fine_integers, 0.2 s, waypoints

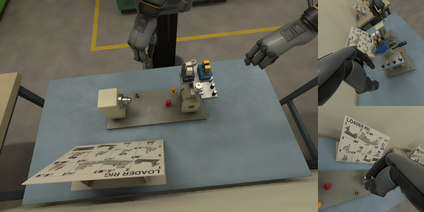R 501 -103 315, 0 0 -100, 76 -64 0, 5, tips 17 34 123, 24 57 124, 6 54 124, -14 42 56. L 590 242 344, 0 0 -100, -26 97 0, 19, tips 16 -22 124, 26 -71 125, 6 -44 75, -13 -40 66. Base. Camera 882 -75 752, -40 -1 -92, 10 99 -5
50082,-10314,31483,28479,13251,-82,464,1724,3399,12271,2437,5667,12433,560,5359,12423,-1353,4244,5613,59046,24245,34384,4132,-31131,-4,1905,1640,-2185,12364,2571,-7116,12518,560,-4364,7462,-1311,-4026,6642,0,0,0

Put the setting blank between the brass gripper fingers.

50865,-7425,34968,27614,14964,-84,0,1825,4445,11917,2343,4925,12212,560,4894,12237,-1331,4167,5666,59003,24235,34349,4268,-31141,123,1902,1638,-2195,12365,2515,-7117,12518,560,-4365,7473,-1315,-4025,6652,-23,1,-1
